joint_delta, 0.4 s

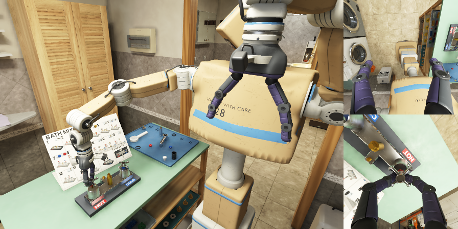R joints 80 40 -106 45 -68 10 54, 449 -476 136, 0 0 -100, 72 69 0, 14, tips 0 -16 145, 0 15 145. L joints 157 -11 -145 67 -60 85 -115, 386 120 595, 1 0 -100, 0 -100 0, 126, tips 0 75 146, 0 -74 147. Torso joints 670. Base. Camera 740 215 759, -72 -57 -40, -63 78 1

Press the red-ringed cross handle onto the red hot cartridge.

R487496500491511501498486t500525487i500464479 B500500500
